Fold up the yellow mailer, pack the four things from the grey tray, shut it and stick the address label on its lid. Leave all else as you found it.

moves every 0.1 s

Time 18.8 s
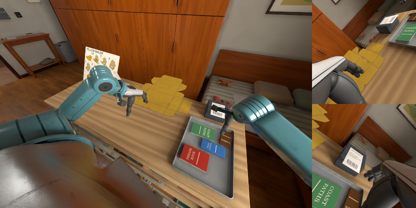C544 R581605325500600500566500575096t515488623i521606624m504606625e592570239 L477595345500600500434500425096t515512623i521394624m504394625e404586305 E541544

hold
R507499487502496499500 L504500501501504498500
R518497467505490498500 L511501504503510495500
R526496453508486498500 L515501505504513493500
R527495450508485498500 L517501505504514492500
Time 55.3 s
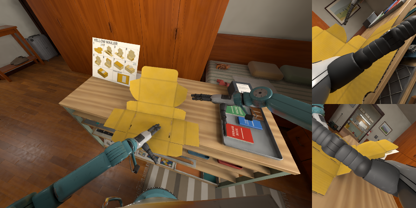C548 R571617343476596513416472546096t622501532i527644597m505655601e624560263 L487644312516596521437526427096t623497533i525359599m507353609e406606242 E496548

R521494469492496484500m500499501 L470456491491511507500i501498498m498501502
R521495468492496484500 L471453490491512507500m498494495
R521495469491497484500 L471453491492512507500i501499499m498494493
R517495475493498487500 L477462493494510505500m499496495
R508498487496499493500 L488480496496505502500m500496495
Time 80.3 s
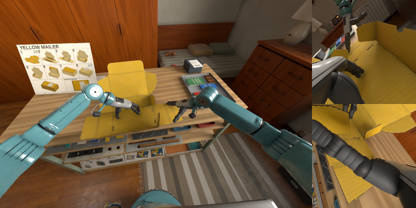C548 R536630344507599492438510578096t622501532i526649590m507659594e599584278 L460624342503600502404503472096t513509623i521394624m505396626e400582276 E496548

Ri501495506m498504494 Lt502498500m499500500
R499502499i502492510m496500500 Lm498499500
R500502499498499499500i503489513m497496506 Lt502498500
Ri504488513m499494508 Lt503498501m498499500
Ri505487513m501494508
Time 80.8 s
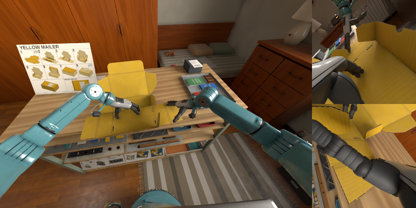C548 R535630343506599491438511578096t622501532i526645595m503659595e599584278 L460625341502600502404503473096t514508623i521394624m505395626e400582276 E496548

Ri505487513m502490511 Lt504498501m498499500
R501505497i504487512m502488514 L500508500m498498500
Ri502489510m503489512 L500509500
Ri500493507m502490511 L499510500
Ri497497503m503490511 L499511499t504498501
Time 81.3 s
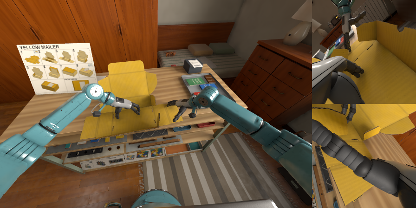C548 R535629344505600493438509578096t622501532i529640601m504653602e599584278 L460625342502600502404502473096t515509623i521394624m504394625e400582276 E496548

Ri496501499m503491510 L499511499
Ri494504496
Ri494506493m503495505
Ri496506493m504498502 Lt504497500m499497500
Ri502502497m504500499
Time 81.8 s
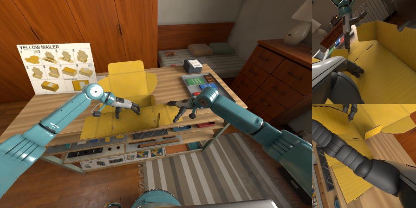C548 R535630343506600492438510578096t622501532i522647593m504657598e599584278 L460625342502600502404502473096t515510623i521394624m504394625e400582276 E496548

Ri504500500m504498502 L499512499t505497501
Ri504497504m504495505
Ri503496505m504490511 Lm498497501
Ri504495505m503487514
R500504499i505496504m502489512
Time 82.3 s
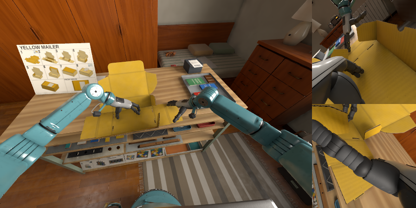C548 R535630344506600492438510578096t622501532i527644596m505655599e599584278 L460625342502600502404503474096t515510623i521394624m504394625e400582276 E496548

R501496500497497498500i504496504m501491511 Lt504497500
R504485502497494498500i502496504
R508482495501490501500i498499501m501492509
R513487483505487506500i497502498m500496504 Lm497497500
R514496471506487510500i497503497m499503496
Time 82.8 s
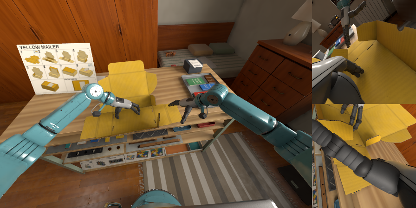C548 R539623339502600497427503568096t622501532i528642598m505647609e604581276 L460625342502600502404503474096t516509622i521394624m504393625e400582276 E496548

R512501465505487512500m499506494
R509506460503489514500m499505494
R507511455501490515500m500503497
R506515451500490516500
R506516452500491517500m500501499
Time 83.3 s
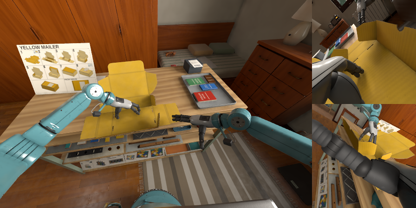C548 R542628315476597501417479551096t622501532i527643597m505654602e621575254 L460625342502600502404503474096t516510622i521394624m504393625e400582276 E496548

R503519463504494515500
R499522477509498511500 Lm498498500
R496526491513501507500
R493529501515504505500
R492531506517506503500 Lm499499501
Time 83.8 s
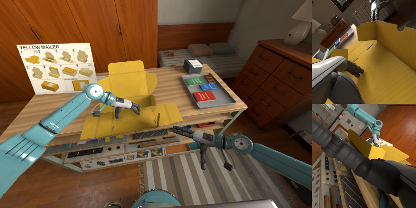C548 R540640308460590520422455544096t622501532i527643597m505654602e622579240 L460625342502600502404502474096t516510622i521394624m504393625e400582276 E496548

R492531506518506503500
R492529506517505503500
R493526505515505502500
R495517505509504501500
R497507505504502500500
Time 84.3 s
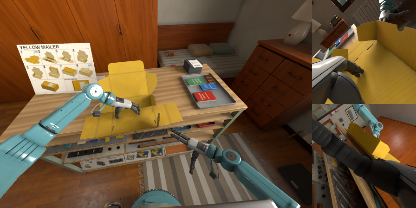C548 R536651311459580545428442539096t622501532i527643597m505654602e602600223 L460625342502600502404503473096t516510622i521394624m504393625e400582276 E496548

R495502512501500500500 Lm498500500
R492501519501500501500
R489501523
R489501523501500501500e492506521
R492498517 Lm499500501
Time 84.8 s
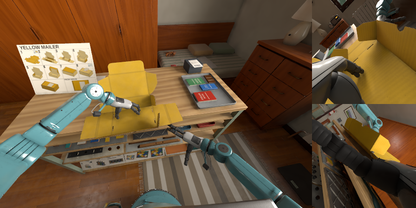C548 R532652321458578546429440537096t622501532i527643597m505654602e598604231 L460625342502600502404502474096t516510622i521394624m504393625e400582276 E496548

R497493510
R499490508504500498500
R500488510509501495500
R500486511509501493500
R500484511507499492500m499500499 Lm499501501
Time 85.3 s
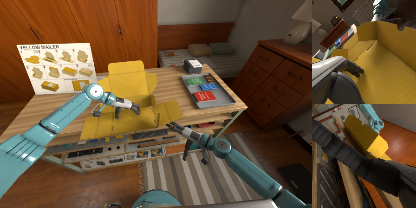C548 R532645326465576554425442532096t622501532i527643597m505652603e600602234 L460625342502600502404502473096t516510622i521394624m504393625e400582276 E496548

R499481510502497492500m499501498
R499479507498496492500m498503496e534467538
R499478506495495492500m498505494e526469534
R497479506494495491500m498506493e510484522
R494479508494496491500e498497515
